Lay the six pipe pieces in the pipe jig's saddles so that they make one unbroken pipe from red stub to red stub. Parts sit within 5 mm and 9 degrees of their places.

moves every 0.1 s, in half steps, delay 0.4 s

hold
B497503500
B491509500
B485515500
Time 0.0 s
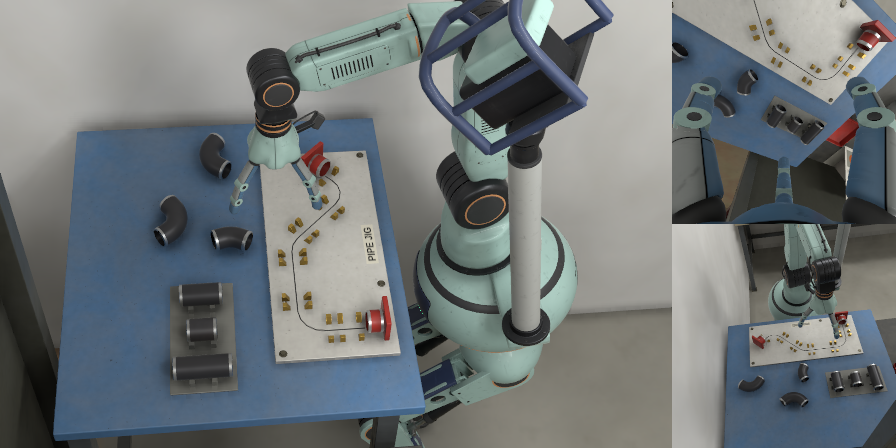C550 R480832554500600500511500401142t500418647i571541647m429541647e562761576

B484516500
B489511500
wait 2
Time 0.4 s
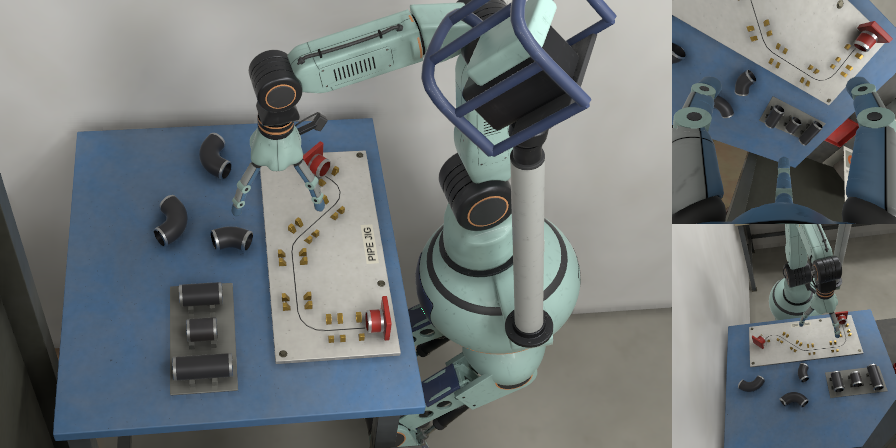C550 R483833551500600500511500401142t500418647i571541647m429541647e566761573

hold
hold
hold
hold
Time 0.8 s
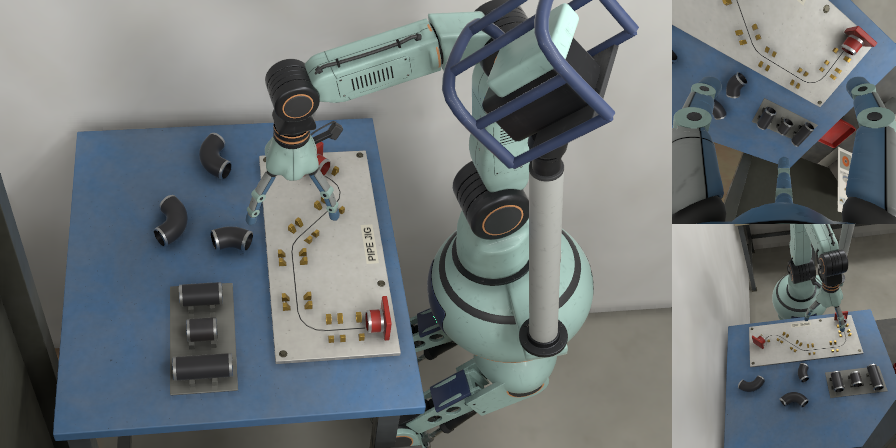C550 R486833548500600500511500401142t500418647i571541647m429541647e569761571

hold
R495506496t500512500i490494500m510494500
R490512490
R480522481t500511500i491495500m509495500
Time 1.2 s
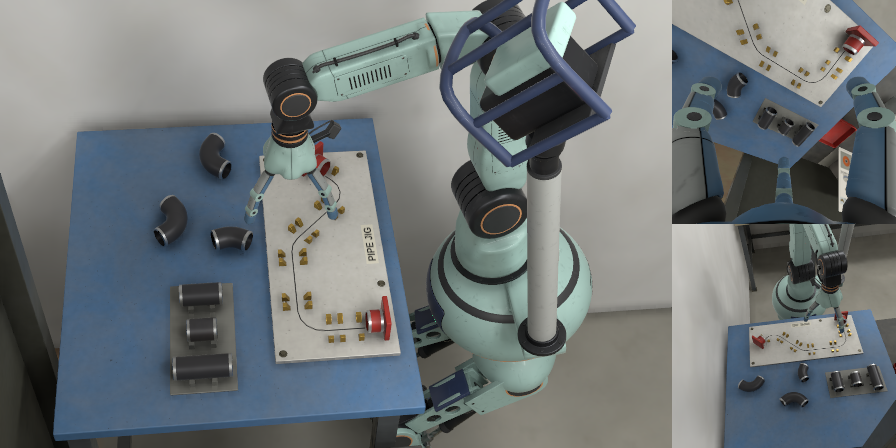C550 R486832548500600500511500401142t500418647i571541647m429541647e569761571

R472534475t500506501i491495502m509495502
R459546464t500498500i499499500m501499500
R449556455t500498499i500500499m500500499
R441566448t500499499i500500499m500500499
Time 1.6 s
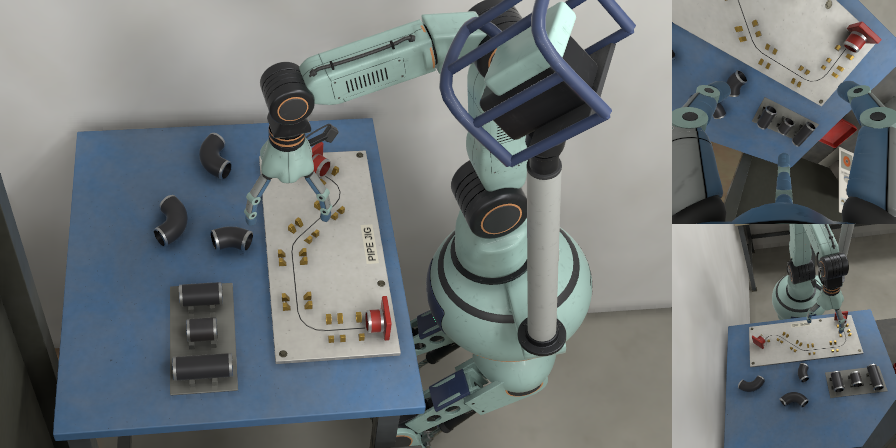C550 R484835546500600500511500401124t500430647i561535647m439535647e566761570

R435574442t500515501i480489500m520489500
R431578440t500501500i501501500m499501500
R433576439
R438574443t500493499
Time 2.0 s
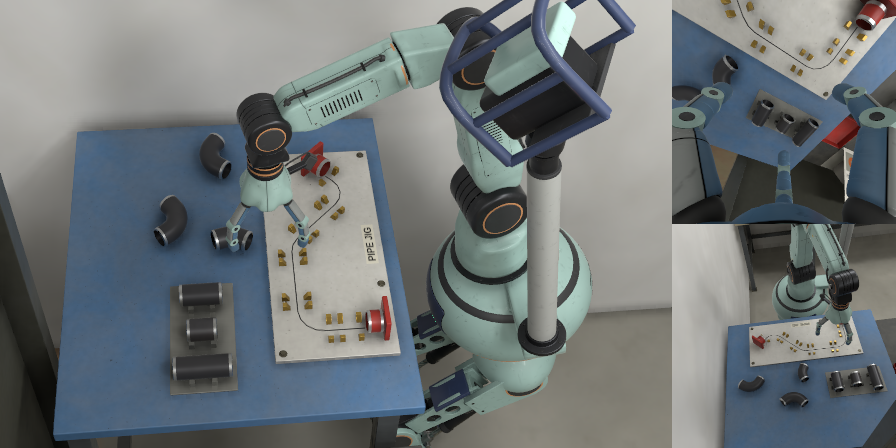C550 R474847537501600500511500401121t500430647i559534647m441534647e552764565

R443570447
R449562455i502501499m498501499
R459554464
R468544472
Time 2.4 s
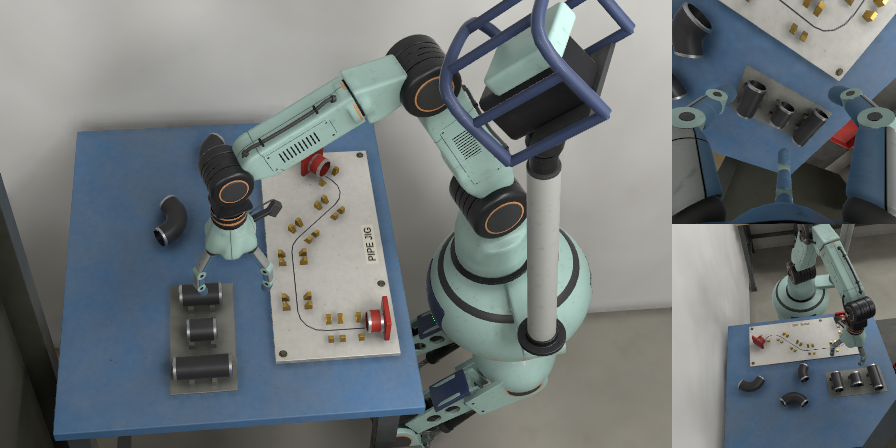C550 R459863524501600501511501401119t500432647i558533647m442533647e534773556

R477534479
R486524487
R493516495
R497508499
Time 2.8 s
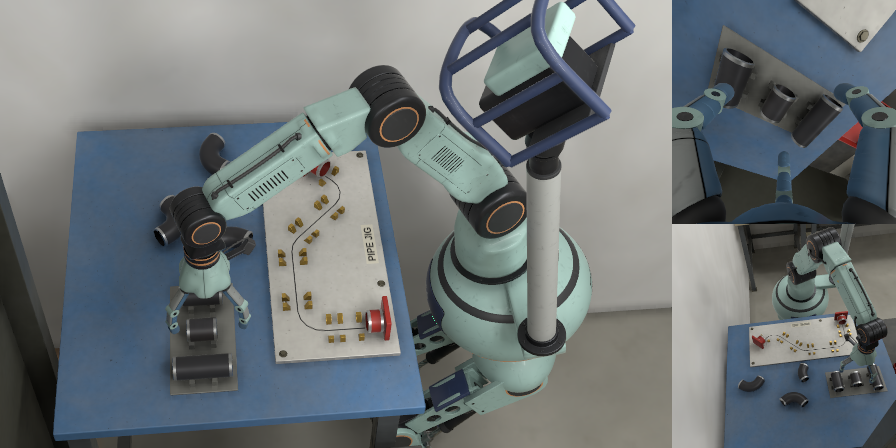C550 R450875515501600501511500401122t500431647i560534647m440534647e522782550

hold
hold
hold
R500514500t500513500i490494500m510494500
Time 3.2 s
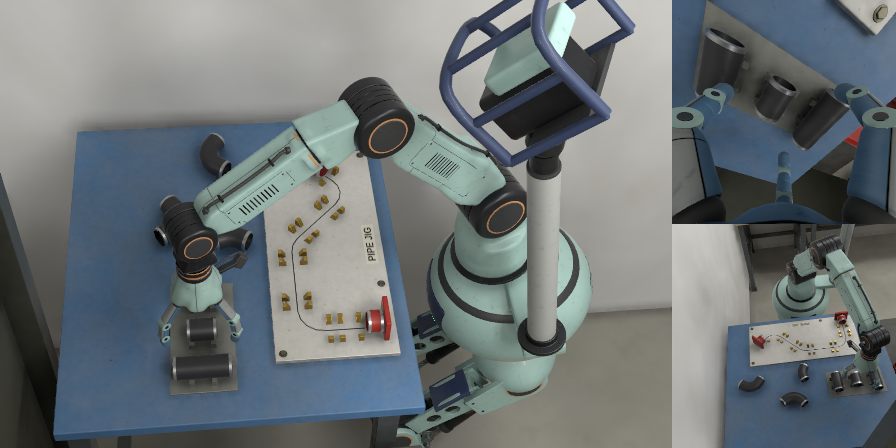C550 R448879514500600500511500401122t500431647i560535647m440535647e520784549

R499528498
R499536498i490494500m510494500
R500536500t500504500i490494500m510494500
R502528499t500502500i489494500m511494500
R500520500t500503500i490494500m510494500
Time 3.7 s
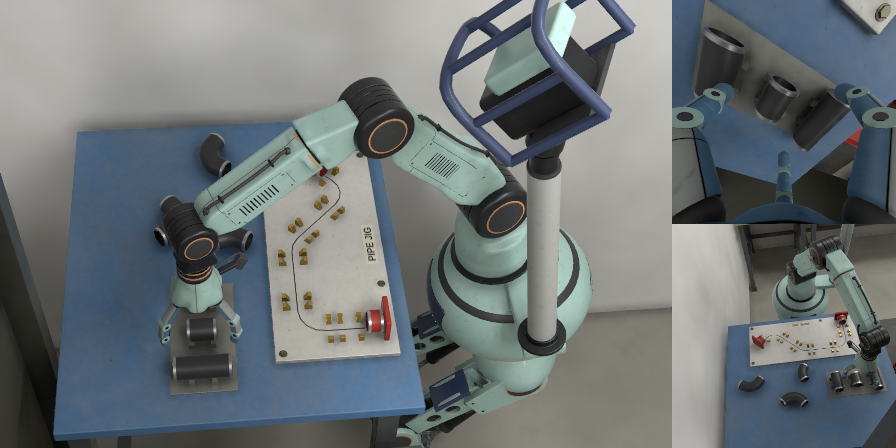C550 R448881514500600500511500401111t500437647i555532647m445532647e519785548

Rt500506500i490494500m510494500
Rt500508500i490494500m510494500
Rt500509500i490494500m510494500
Rt500511500i490494500m510494500
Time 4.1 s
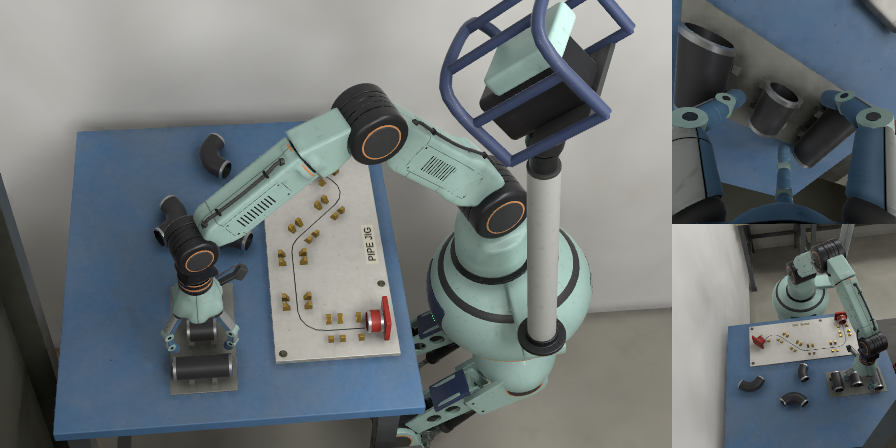C550 R448888513500600500511500401087t500445647i543525647m457525647e517787547

Rt500512500i489494500m511494500
Rt500512500i489494500m511494500
Rt500499500i489494500m511494500
Rt500502499i498499499m506496500
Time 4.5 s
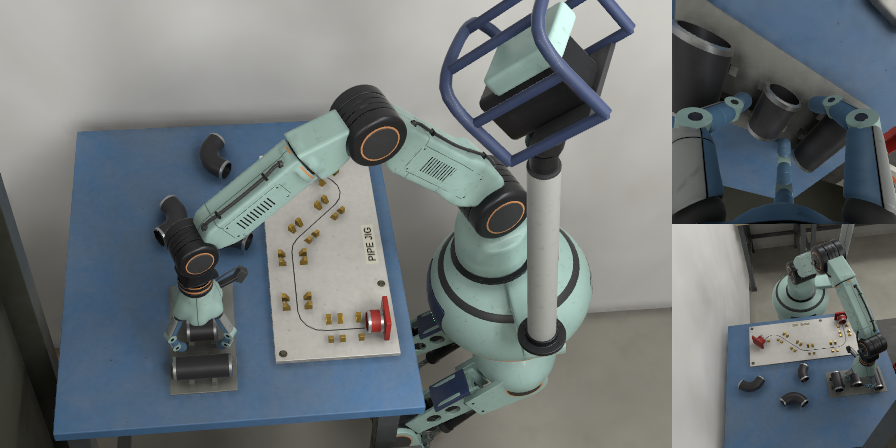C550 R448889513500600500511500401064t500454647i532518647m468518647e517787547

Rt500508498i492495496m507496496
Rt500515497i486492493m513493493
Rt500518495i481490491m518490490
hold
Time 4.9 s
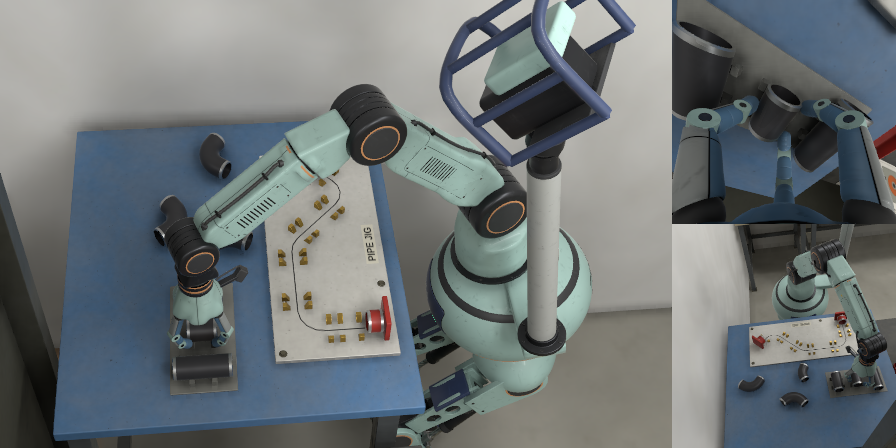C550 R448888513500600500511500401050t500458648i525514649m476514648e517787547

hold
R502492499t500516496m518489491
R502482499
R502464499
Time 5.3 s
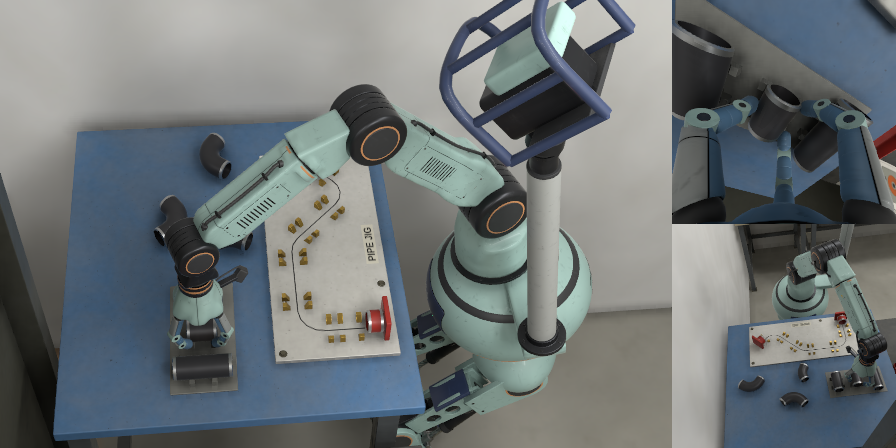C550 R448889514500600500511500401049t500460647i525515647m476514648e517787547

R504454500i495491496m506491496
R512452500i498491498m502490498
R523454501i499490498
R539464503
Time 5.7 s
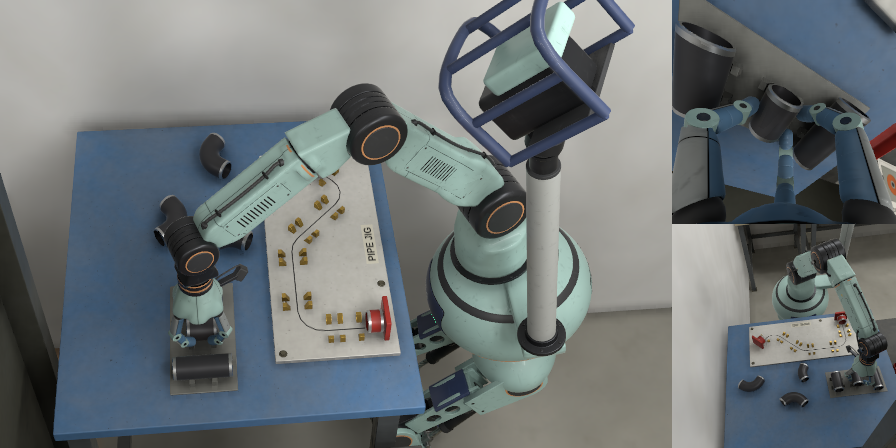C550 R448886513500600500511500401036t500461646i514513643m486513644e519786548

R550472504i499489498m502489497
R565480505
R578488504m500488497
R593494507
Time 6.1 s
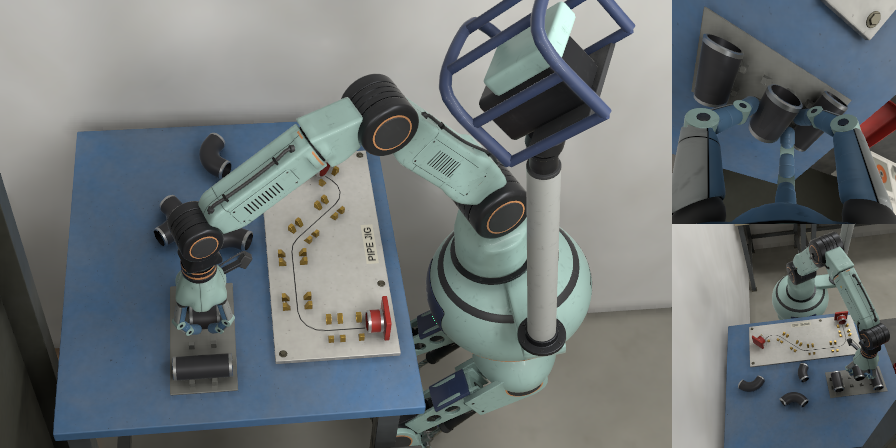C550 R452876514500600500511500401035t500460647i514513643m487513644e525780550

R607496506i500489497
R614498507
R617498507i501489498m500489498
R612498508
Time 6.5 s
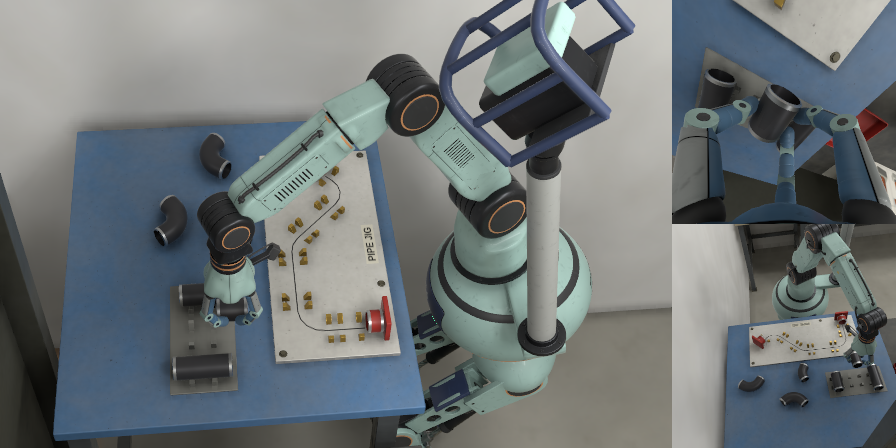C550 R467873515500600500511500401035t500460647i514512644m486512644e537772555

R602498506t500518495i502489498m498489498
R591500506t500517496i494493496m507493496
R576502505
R559504503
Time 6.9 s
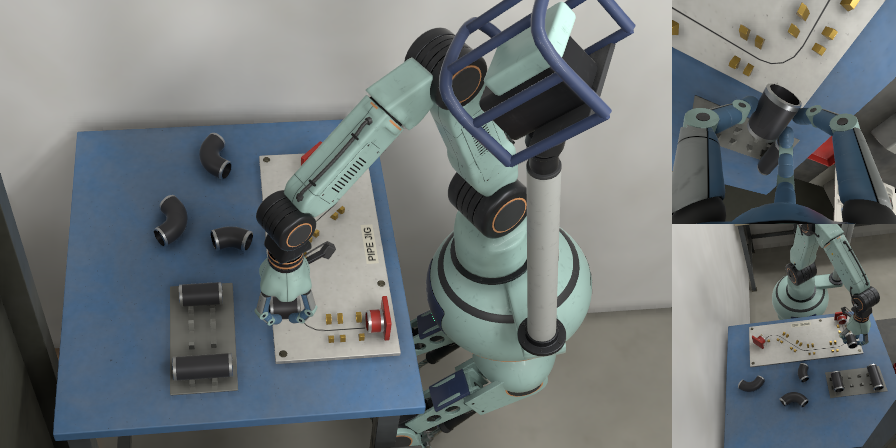C550 R492873516499600500511500401035t500459647i514511643m486511644e553764562

R545504502
R531506501i495491496m504491496
R516506500
R506504499
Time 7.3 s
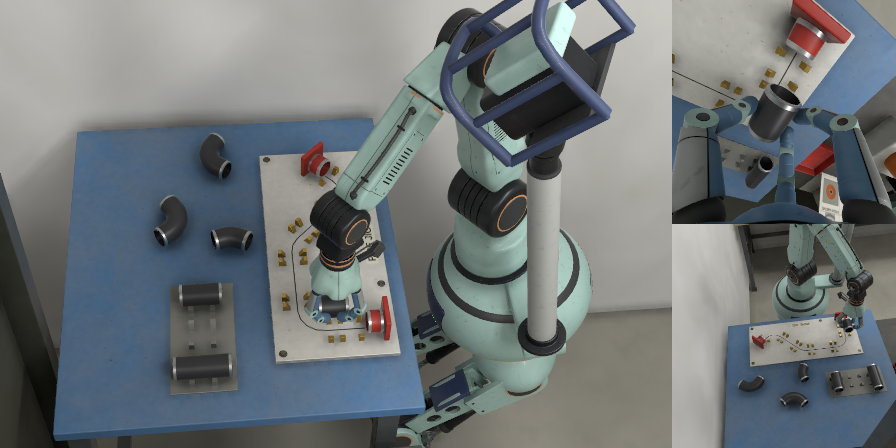C550 R511873518499600500511500401035t500460647i513512643m487513643e562762569

hold
hold
hold
R498506505501502497500
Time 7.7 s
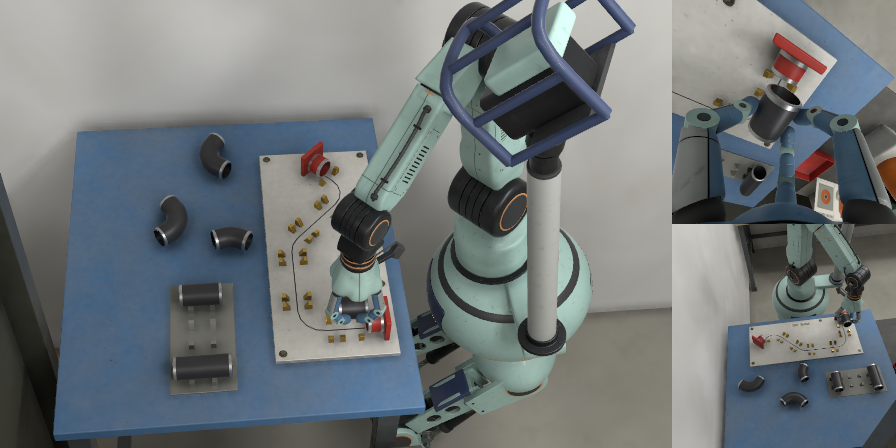C550 R516875518500600500511500401035t500460647i513512643m488513643e563762570

R496514509500502496500
R497522506m503490497
R499528503
R501530502
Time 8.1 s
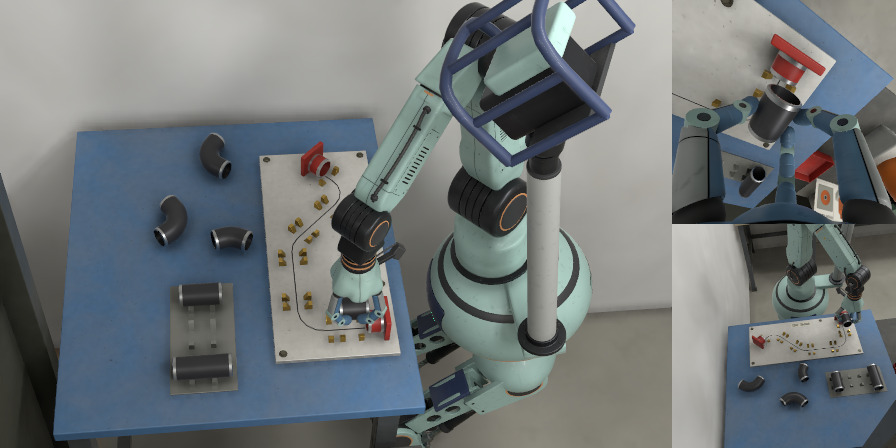C550 R516875518501600500511500401035t500460647i513512643m488513643e562762570

R500532500i495492497m505492496
R500528500
R500522500
R500516500
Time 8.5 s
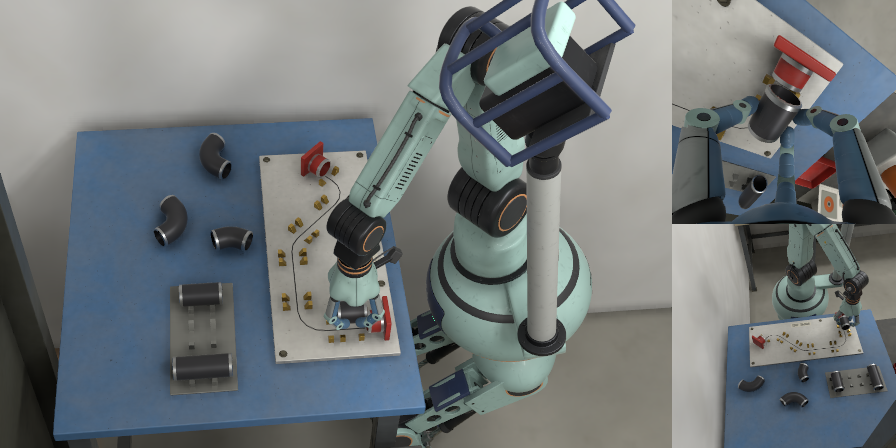C550 R516881519502600500510500401035t500460647i513512643m487512643e560762567

R500512500
R500508500
hold
hold
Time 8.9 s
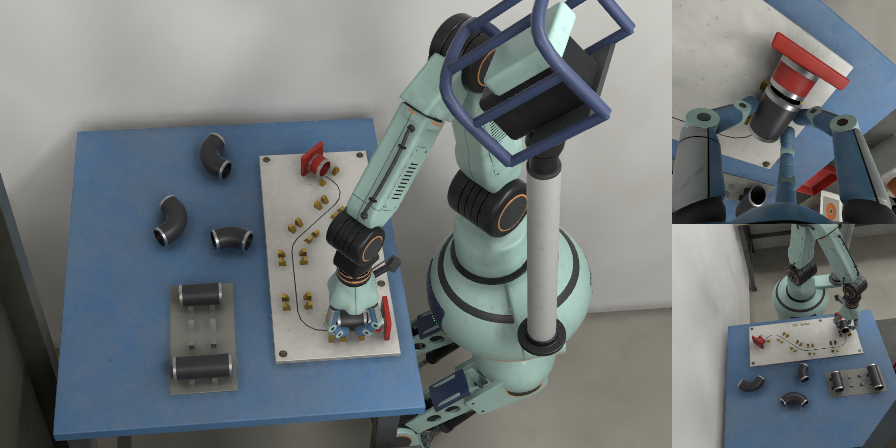C550 R516887519502600500510500401034t500460647i513513643m488513643e556763564

Rt500512497i496494497m504494497
R501498502t500504499i499498499m501498499
Rt500499500i501500500m499500500
R500498500t500497500i503501500m497501500
Rt500495500i505502500m495502500
Rt500484499i527512502m473512502
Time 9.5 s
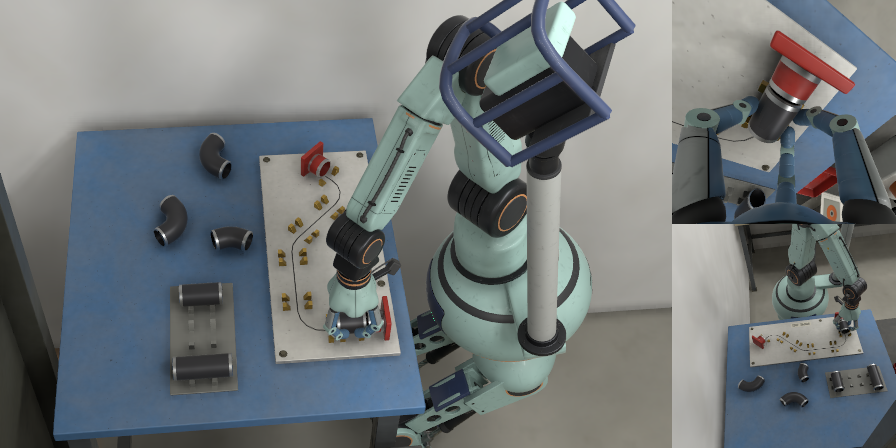C550 R516888519502600500510500401035t500460647i513513643m488513643e556763564

Rt500475499i538517502m458519501
Rt500483499i531514502m467514502
Rt500496500i517507501m483507501
Rt500505500
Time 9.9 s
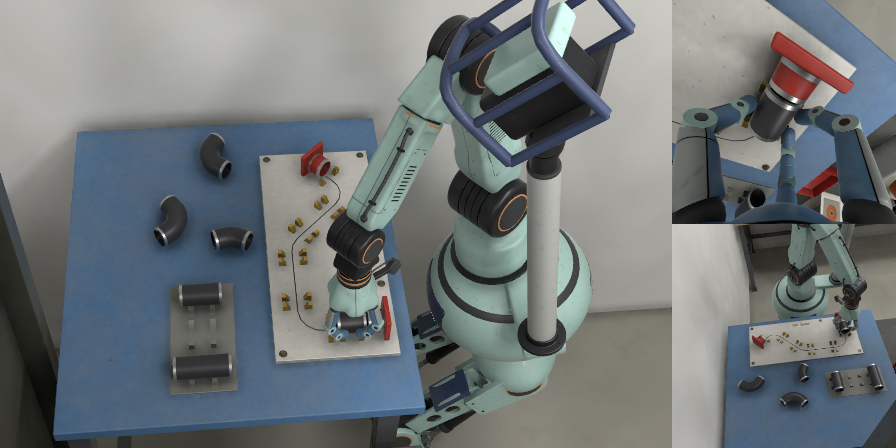C550 R516887519502600500510500401043t500456647i516515643m484515643e556763564

Rt500504500i502500500m499500500
R500492500i501500500m499500500
R500482500
R500466500
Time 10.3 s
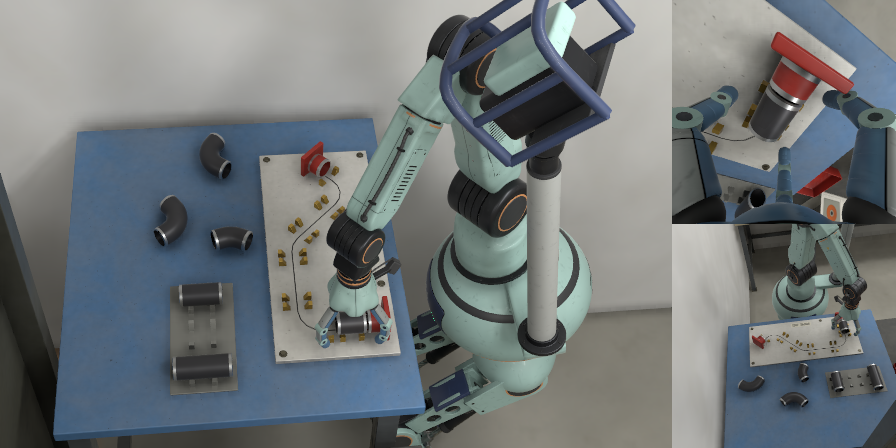C550 R516887519502600500510500401104t500438646i550529647m449530646e556763564

R498452504
R486450520500504500500
R473456538502508499500
R458470560502516499500
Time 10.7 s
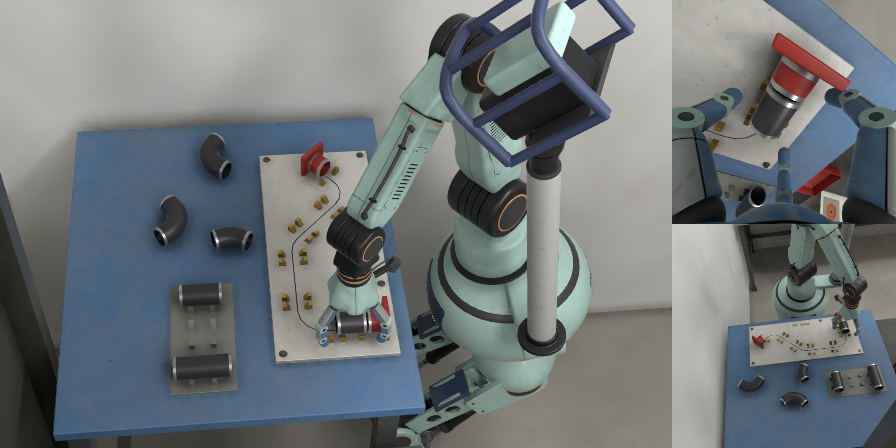C550 R516885519502600500510500401103t500441646i551529647m449530646e558763566

R443482578500526500500
R435492592501534502500
R433498598503538501500
R432502599503540501500
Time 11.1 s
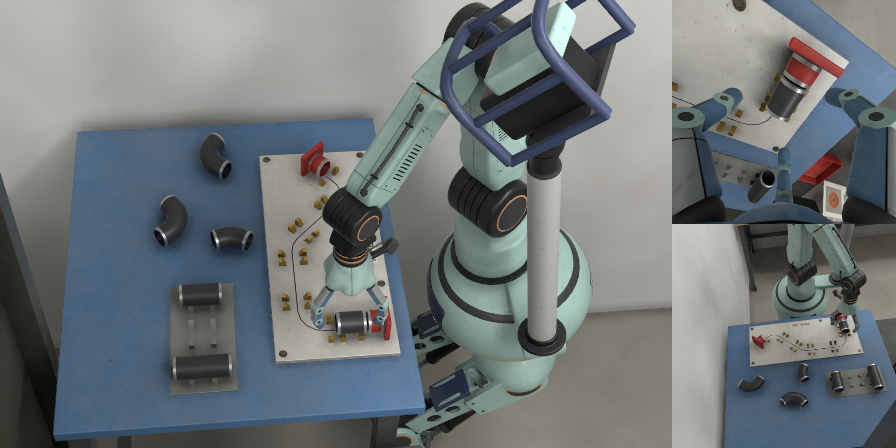C550 R512875525502600500506500400103t500441646i551529647m448530646e564761571

R430502599503540501500
R430502599504540502500
R430502599504540502500
R431502601503540501500
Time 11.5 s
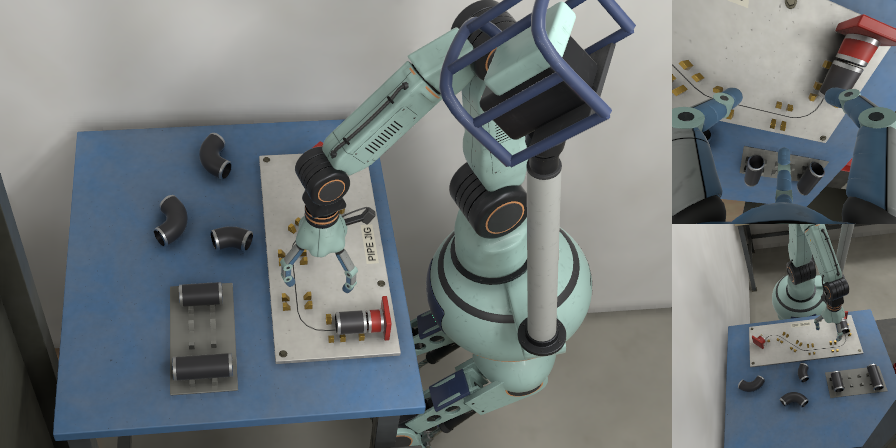C550 R498873545502600499480499402103t500441646i551529647m448530646e563762569

R431502601503540501500
R430502599504540502500
R428502600504540502500
R430502599503540501500
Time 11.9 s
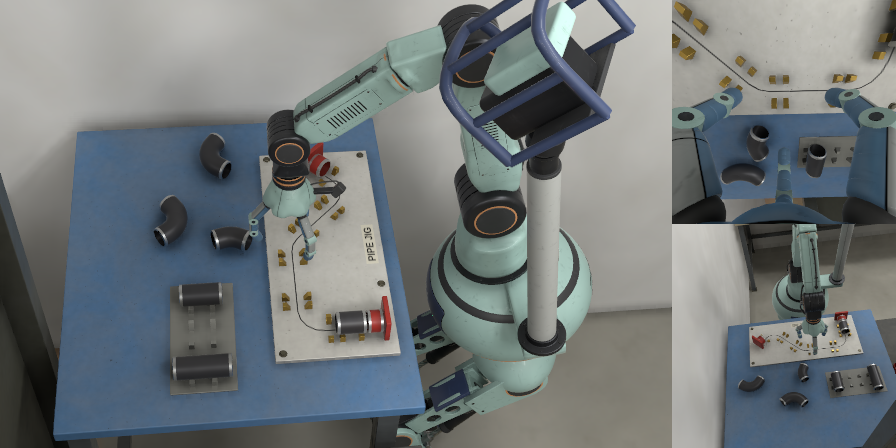C550 R483873566502600499452500412103t500441646i551529647m448530646e553764569

R430502599503540501500
R431502601504540502500
R432504599504540502500
R435506592501538502500
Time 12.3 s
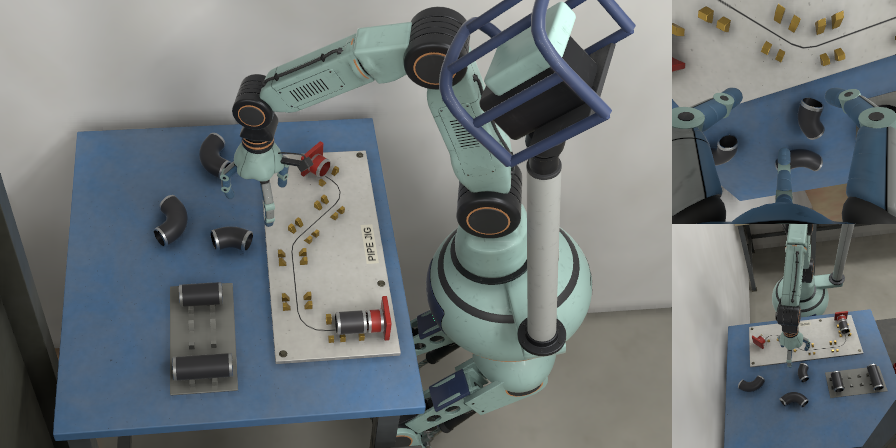C550 R468873588501600499428500430103t500441646i551529647m448530646e539769574

R437506588501534502500
R445512577501526502500
R457522561501518502500
R470530545504512502500
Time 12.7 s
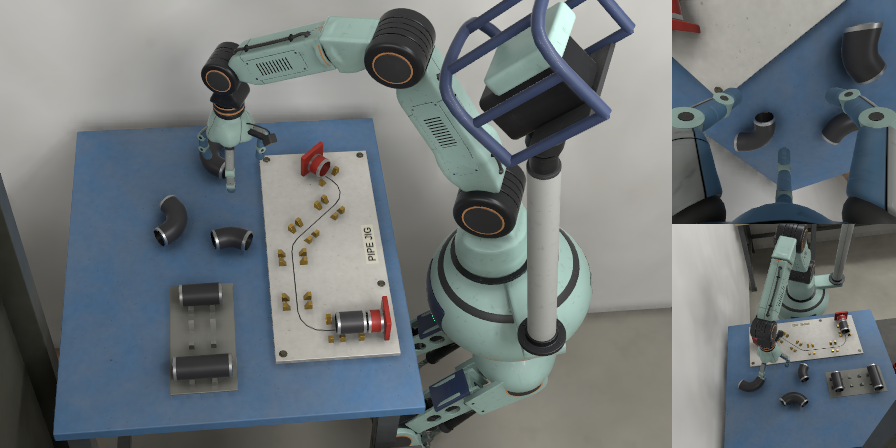C550 R453873609501600499411501454103t500441646i551529647m448530646e525778583

R481532527
R489526513501502502500
R496518505
hold
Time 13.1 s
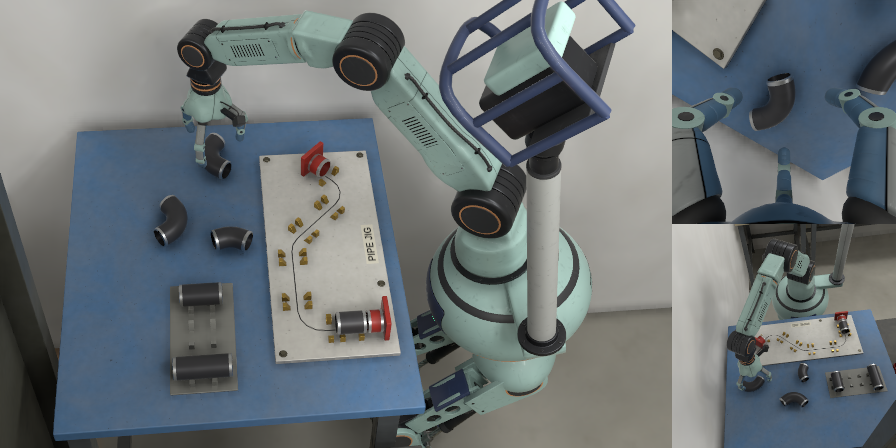C550 R442876625501600499404500471103t500441646i551529647m448530646e516788591

hold
R500500500
hold
R500502500t500506500i495497500m506497500
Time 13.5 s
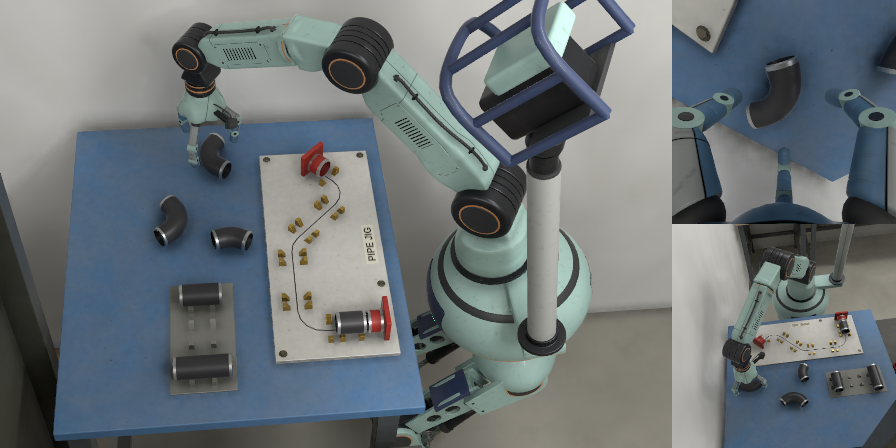C550 R440881627500600500404500473103t500441646i551529647m448530646e514790593

R501514497t500512500i490494500m511494500
R501528497i490494500m511494500
R501536497t500508500i490494500m511494500
R502536499t500504500i490494500m510494500
R500526500t500510500i490494500m510494500
